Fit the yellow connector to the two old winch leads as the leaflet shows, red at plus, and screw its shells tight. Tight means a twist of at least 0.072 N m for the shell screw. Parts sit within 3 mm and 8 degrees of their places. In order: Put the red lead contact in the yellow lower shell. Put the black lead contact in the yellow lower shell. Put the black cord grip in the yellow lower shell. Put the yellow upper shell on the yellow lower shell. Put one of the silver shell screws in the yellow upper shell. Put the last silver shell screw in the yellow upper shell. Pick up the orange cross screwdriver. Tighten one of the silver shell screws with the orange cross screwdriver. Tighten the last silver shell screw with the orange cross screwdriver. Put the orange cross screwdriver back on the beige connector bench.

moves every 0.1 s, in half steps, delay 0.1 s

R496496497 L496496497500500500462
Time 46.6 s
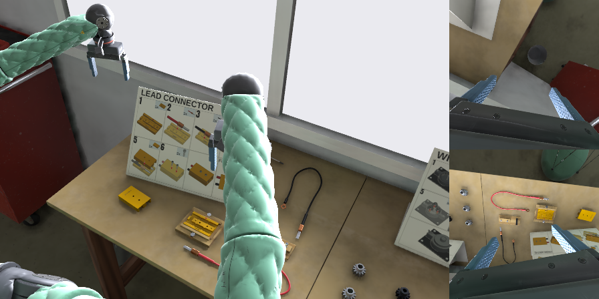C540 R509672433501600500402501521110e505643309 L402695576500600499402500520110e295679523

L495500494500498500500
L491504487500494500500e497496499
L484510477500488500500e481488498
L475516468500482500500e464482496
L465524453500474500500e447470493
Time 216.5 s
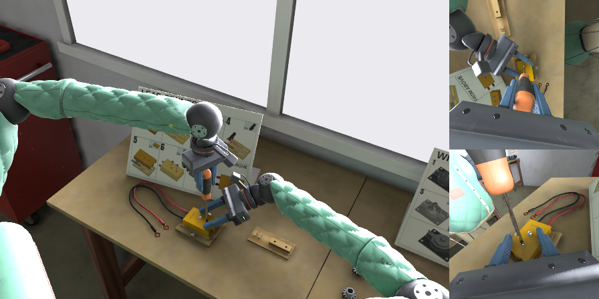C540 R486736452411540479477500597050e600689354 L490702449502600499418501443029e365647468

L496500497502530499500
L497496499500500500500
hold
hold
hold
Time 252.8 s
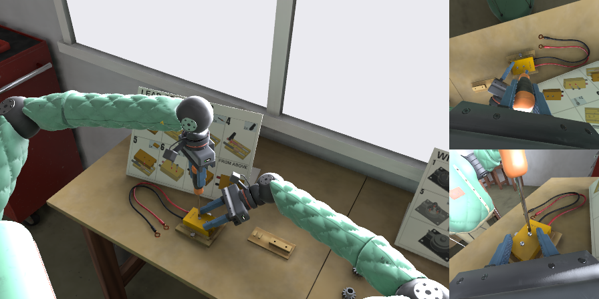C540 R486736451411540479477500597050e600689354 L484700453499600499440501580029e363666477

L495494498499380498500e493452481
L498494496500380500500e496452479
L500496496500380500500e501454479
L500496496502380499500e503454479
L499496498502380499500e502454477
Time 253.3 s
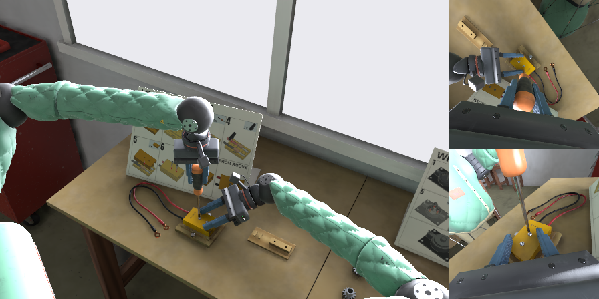C540 R486736451411540479477500597050e600689354 L484700452500600499401500486029e361653471

L500496500500380500500e504452473
L498496501499378498500e505450470
L501494497502376499500e506446468
L499496498502376499500e511444463
L500496500500374500500e513442460
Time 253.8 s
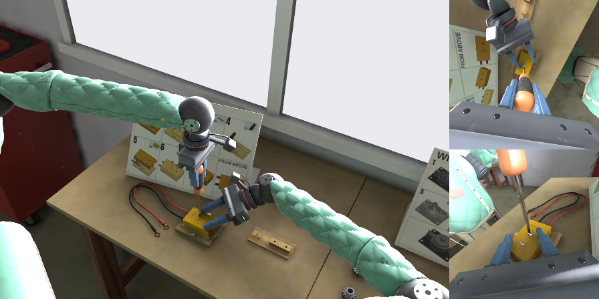C540 R485736451411540479477500597050e600689354 L485700451501600500466501406029e360638463

L498496501500372500500e512444456
L498496501500374500500e517444453
L497498499502376499500e520442450
L497496499502376499500e522442446
L496496500500376500500e527442442
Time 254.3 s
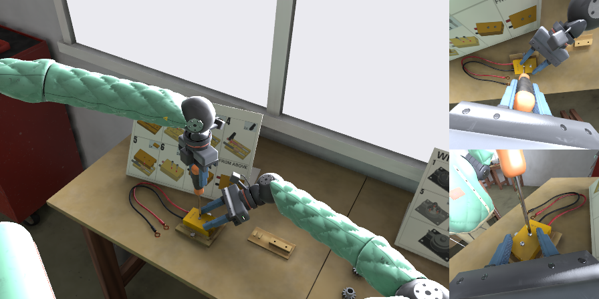C540 R486736451411540479477500597050e600689354 L487700452500600501571501429029e361621450

L496496500500374500500
L496496500500372500500
L496498497502374499500
L496496500500376500500e547448420
L495496498500394500500e547458429
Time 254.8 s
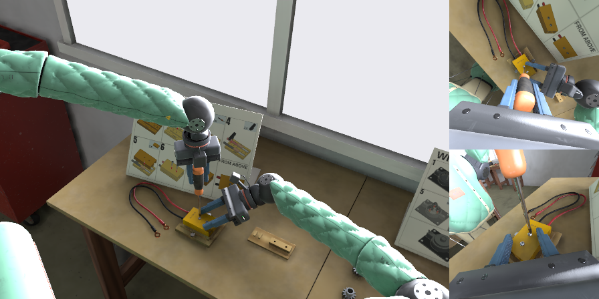C540 R486736451411540479477500597050e600689354 L486700453499600501594500533029e366604432

L499496498501438502500
R497500499
hold
R497502499
R496502497
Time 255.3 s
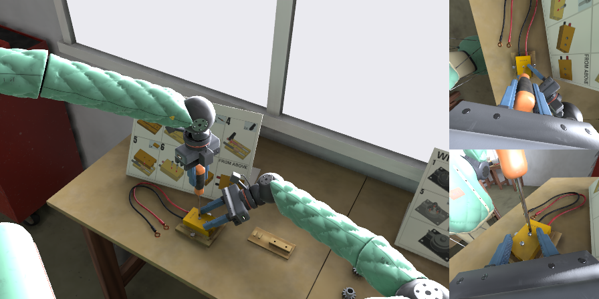C540 R486736452411540479477500597050e600689354 L486700454498600500575501566029e371598421

hold
L499494494
hold
hold
hold
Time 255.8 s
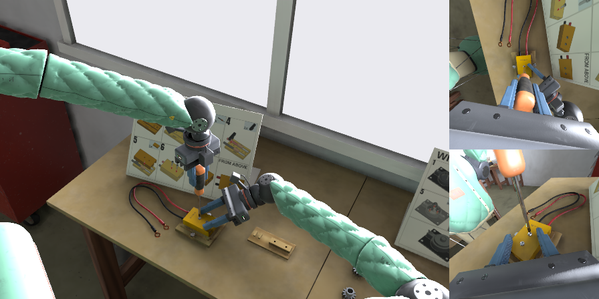C540 R486736451411540479477500597050e600689354 L486700453498600500575501566029e371597421

L496498497
L497498495
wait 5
L498498501
hold
hold
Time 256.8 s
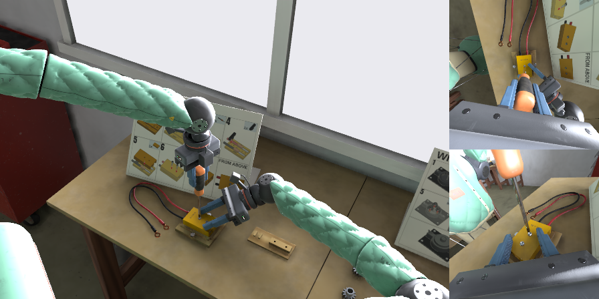C540 R486736451411540479477500597050e600689354 L486700453498600500575501566029e371597421

hold
L494504501499512498500
L494510501499530498500
L497508499500566500500
L497504499500602500500
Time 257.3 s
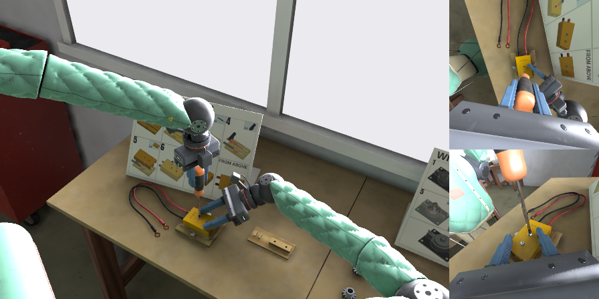C540 R486736451411540479477500597050e600689354 L486701453499600500581501558029e370599424

L498502496500622500500e481568590
L496502497499626498500e481572588
L497502495499624498500e488574582
L496502496499626498500e489580581
L499502494498624501500e494580577
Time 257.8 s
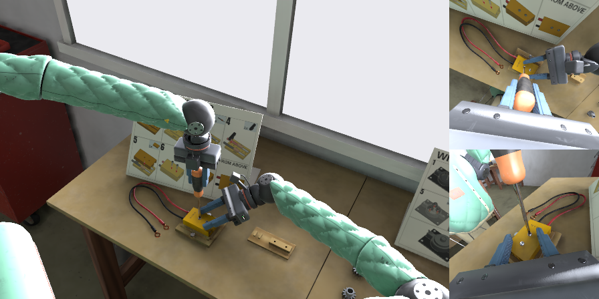C540 R486736452411540479477500597050e600689354 L486702452500600502592501461029e363613443

L497502495498626501500e497582573
L498502496496628502500e499584570
L495502498496626500500e498582564
L496502496498628501500e502582557
L496502496498624501500e505578551
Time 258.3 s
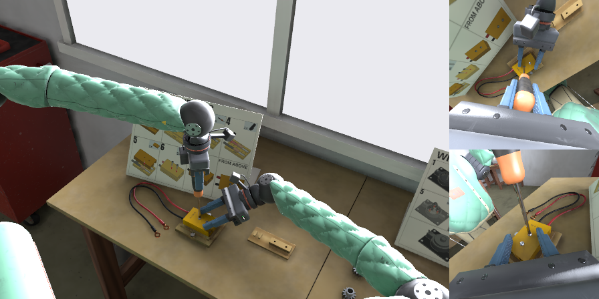C540 R486736452411540479477500597050e600689354 L486702451501600502505502400029e360630458

L494502496498624501500e510578546
L495502498496622502500e511574544
L496502500496622502500e514574540
L499504498497618504500e518570536
L498504496499620503500e519568533
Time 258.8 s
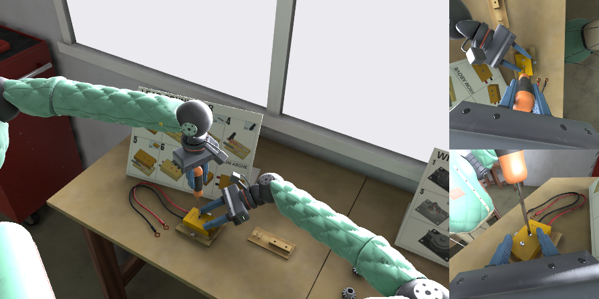C540 R486736452411540479477500597050e600689354 L484702451502600500414502449029e359647469

L496504497498620501500e517566529
L496504496498622501500e516566528
L494502496498622501500e520566526
L497502495499620503500e522562522
L497502499497618504500e523560520
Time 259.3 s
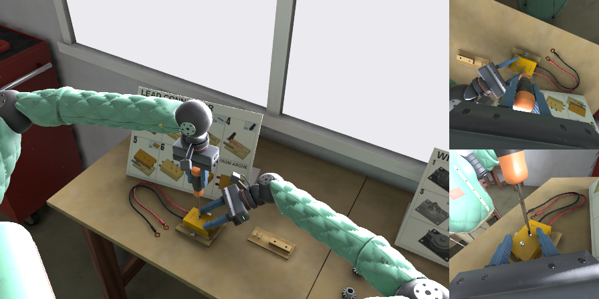C540 R486736452411540479477500597050e600689354 L484702452501600500414501552029e361661475

L499498498497588504500e521542512
L498490496499530503500
R496500497 L497486495501470502500
L496486496500420500500
L496494497500392500500e495462487
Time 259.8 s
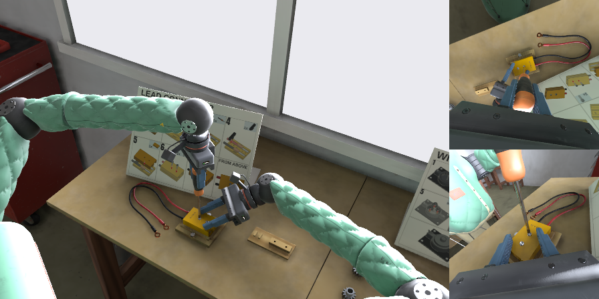C540 R486736452411540479477501597050e600689354 L485701453499600499448500586029e363666477

L497496499500382500500e496454484
R499502498 L498496496500382500500e497456481
L497496499499382498500e497458481
L497496499499382498500e498456479
L499496498500380500500e502452477
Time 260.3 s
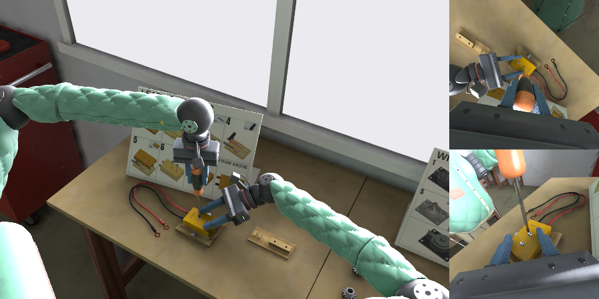C540 R486736451411540479477500597050e600689354 L484700452500600499401500512029e361653472

L496498497500380500500e505452475
L499496498500376500500e505448470
L498496496502374499500e505444466
L497496495502372499500e511444463
L496494496502374499500e510442462
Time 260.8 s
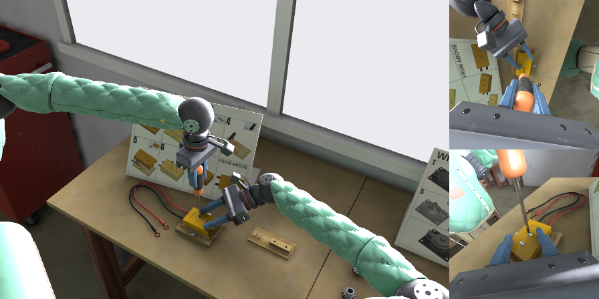C540 R486736451411540479477500597050e600689354 L485700451501600499443500418029e359638464

L497494499500376500500e514442457
L498496501500374500500e519442453
L498496501500376500500e520444452
L498496501500374500500e522442446
L498496501500374500500e528442441
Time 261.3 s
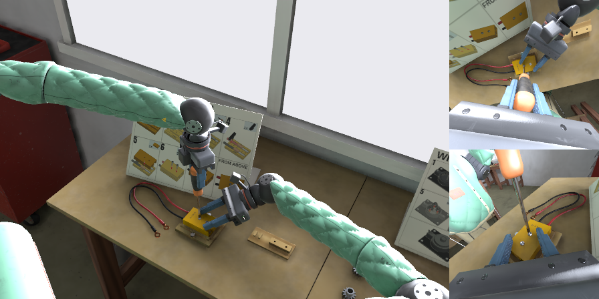C540 R486736451411540479477500597050e600689354 L486700451500600501558501419029e360621451

L496498497502374499500e531444437
L496496497502376499500e537444435
L496498502500374500500e543444429
L496496502500374500500
L497498499500388500500
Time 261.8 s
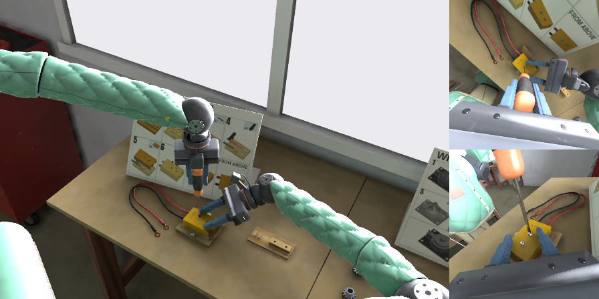C540 R486736451411540479477500597050e600689354 L486701452500600501600500507029e366604432

L497496499500430500500
hold
hold
hold
L500506496501512502500
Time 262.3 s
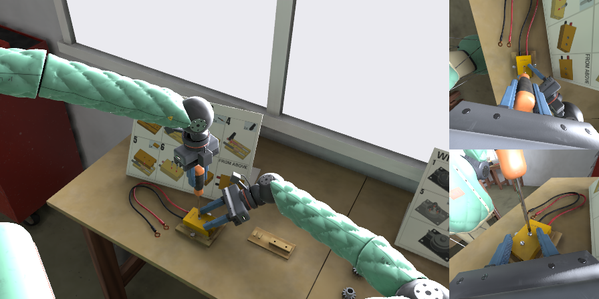C540 R486736451411540479477500597050e600689354 L486701453499600500575501566029e370598422

L502512495501530502500
R496500497 L500510496500568500500
L496508497499602498500
R496502500 L496508500496622497500e474574596
L496508502495624498500e480578593
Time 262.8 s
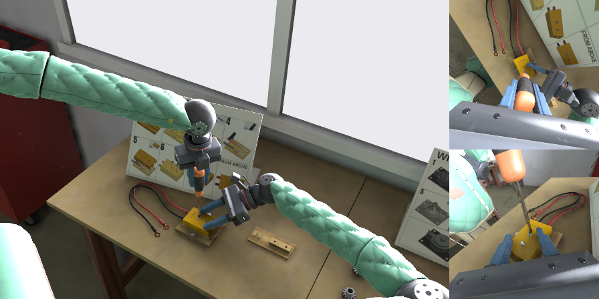C540 R486736451411540479477500597050e600689354 L486701452498600503596501527029e368603430

L498508496497626499500
L502508495498628501500
L497506495497630499500e494584581
R499502498 L500506496496630500500e494586577
L496506497495626498500e496586572
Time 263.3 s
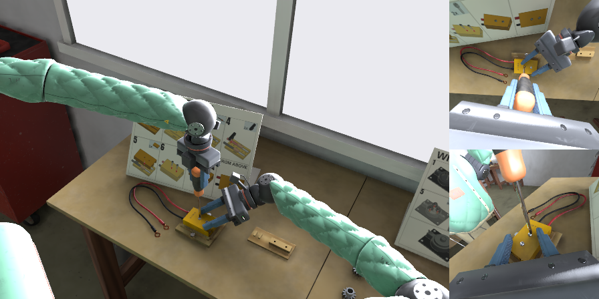C540 R485736451411540479477500597050e600689354 L487701451499600503575503434029e362619449

L497506495496628500500e500588567
L497506495496626500500e502586562
R496500497 L496508496496626500500e506584555
L497508499494626501500e506582553
L495508498496624500500e508582547
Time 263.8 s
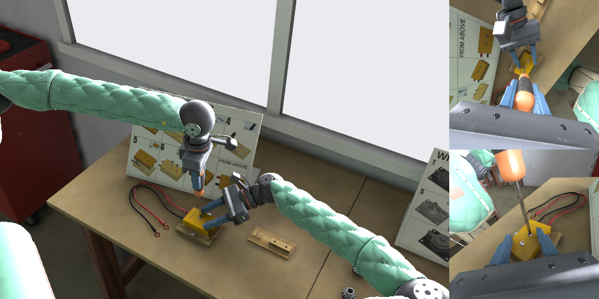C540 R486736452411540479477500597050e600689354 L486701451501600502463503407029e360636462

L498508496496622502500e511578544
R498502496 L495508494498620501500e513576538
L496508497496622502500e514574536
L496508497496620502500e513572531
R497502499 L497504499497620499500e514568529
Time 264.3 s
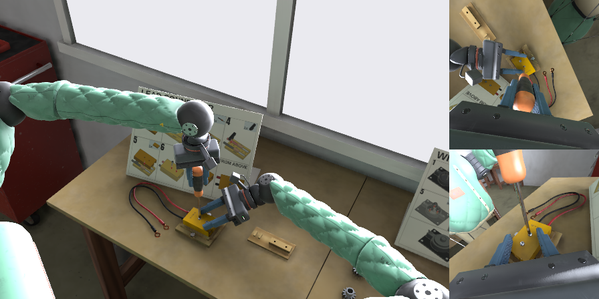C540 R486736451411540479477500597050e600689354 L484702451500600500401500489029e361652471

L497504499497620499500e513566527
L495506498497620499500e514566524
L496504500497620499500e515564521
L497498499498590501500
L496488497498530501500
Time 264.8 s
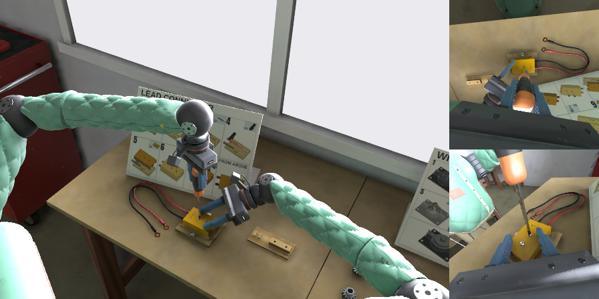C540 R486736452411540479477500597050e600689354 L484702453500600500443500582029e363666477

R498500496 L497496499500494500500
L497498499
hold
hold
hold
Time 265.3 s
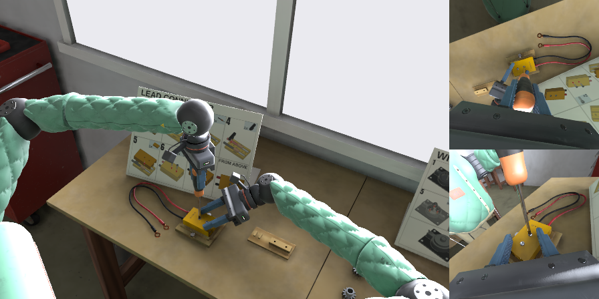C540 R486736451411540479477500597050e600689354 L485702453499600499452501588029e364667477

L497498495502506499500
L497500495502512499500
R497502499 L495500498499520498500
L496502500497526499500
L497500499498530501500
L497498499500492500500
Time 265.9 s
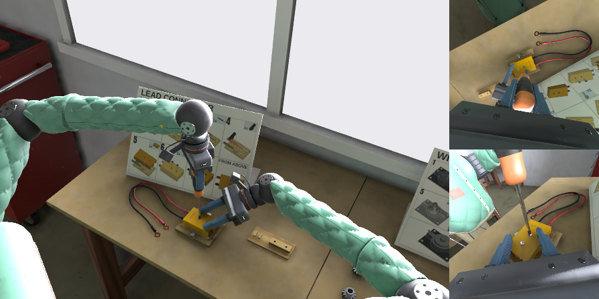C540 R486736451411540479477500597050e600689354 L484702453500600500463500593029e363669478

hold
hold
hold
hold
L497496499500490500500
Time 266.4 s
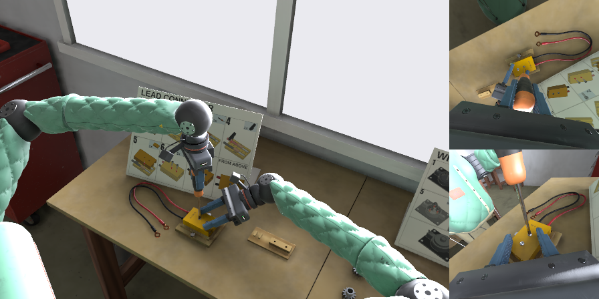C540 R486736452411540479477501597050e600689354 L484702453500600499460501592029e363669478

L497494499500482500500
L497488499
L500484496503494501500
L500478496
L499478498500496500500
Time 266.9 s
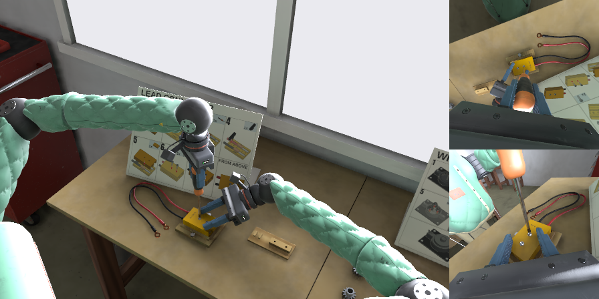C540 R486736452411540479477501597050e600689354 L485700453500600500452500588029e363667477

L495484498499482498500e503490496
L496492497500462500500e500484496
L497492499500436500500e500476491
L498494501500414500500e501470488
L498492501500400500500e497464486
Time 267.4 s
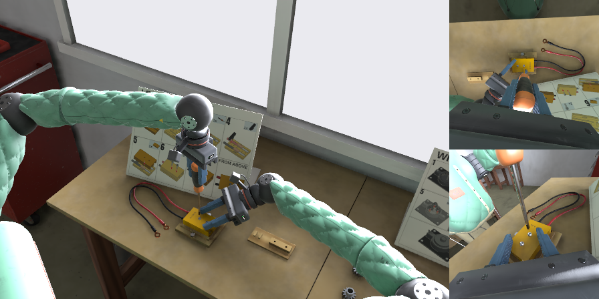C540 R486736452411540479477500597050e600689354 L484698453500600500431500573029e363662475

L497492499500396500500e498460483
R499494498 L496492497500392500500e499458480
R504484498 L497492495502388499500e500456478
R520474504e501506497 L497492495502392499500e502456477
R540468509e503508492 L496492496502390499500e502456477
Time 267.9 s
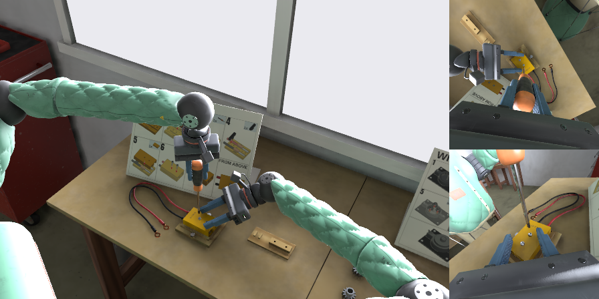C540 R486735452411540479477501597050e600689354 L484697452500600499401500488029e361650470

R556466514500502500500e504508487 L496492500499390498500e504456476
R558468513500504500500e504504485 L496494500499390498500e504454473
R541464506499510498500 L497494499500390500500e507454470
R524454499501516497500 L496492497500390500500e511452468
R507440492500522496500e504486460 L498492496500392500500e512452465
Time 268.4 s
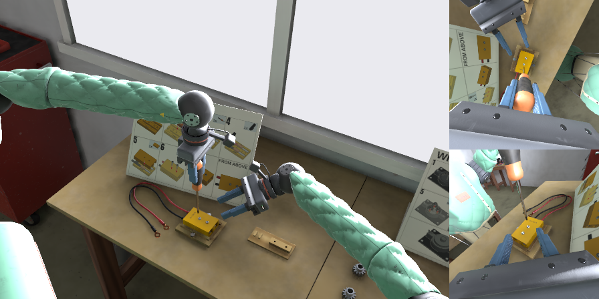C540 R499726455410541483482501598050e601690347 L485696451500600500464500407029e359636462

R501428488500528496500 L496492496502390499500e512450462
R499412485500536496500 L496492496502388499500e515450459
R503404483500540496500 L497492499500392500500e517452458
R504400480500544496500 L501494502497398499500e516458461
R503404479500544496500 L499496503495406494500
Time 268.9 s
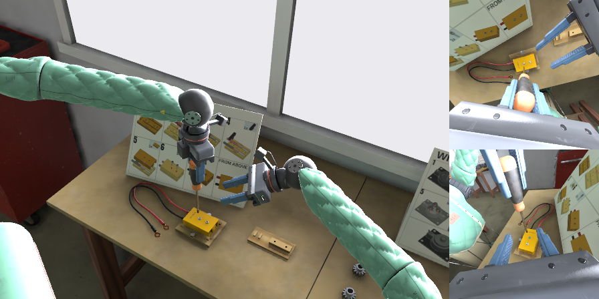C540 R501706452411545510511501599050e603689331 L486695451500600500557500418029e359621450

R502418481500538496500 L501500497491426487500
R503432487498532496500 L501502497486450476500
R504444494499526498500 L506506504478472464500
R501456493499520498500 L508508503474490453500
R495476498501512497500 L513510498471498443500
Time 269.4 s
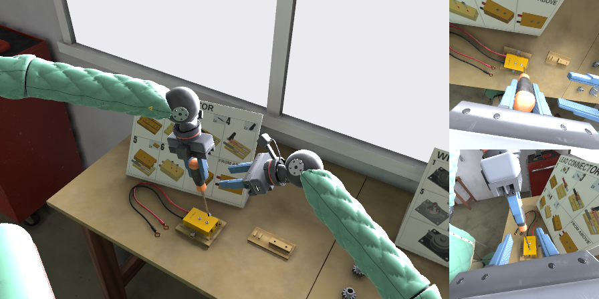C540 R504688448419547535541501591050e603690318 L488696451521597489587476456029e351619449

R487494502502506499500 L515506495470500437500e413620582
R477516507500502500500 L514506497468500436500e418636582
R468528512 L511502499470502441500
R461536515 L506502499477502449500
R460536518 L503502496482500460500
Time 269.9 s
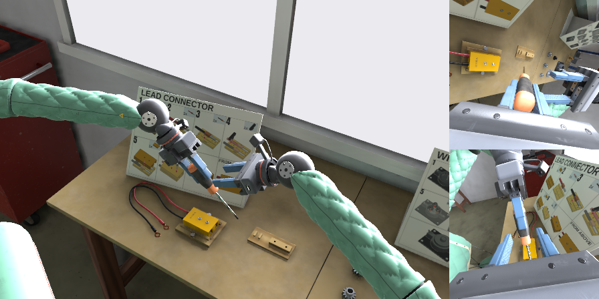C540 R500690450421548539545501590050e603689318 L492697451562572469565431468029e330647467

R461534515 L501498497488500472500
R464532514 L500496496494500483500
R473524509 L501494497
R483514506e498498523 L499498498498500496500
hold
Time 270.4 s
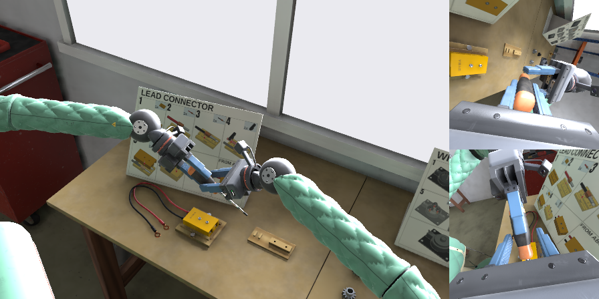C540 R491699455421548539544501590050e602684325 L493697451576553463548415476029e323663473

hold
R497496499
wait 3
R496496497500500500460
R496496496500500500460
R496496496500500500460
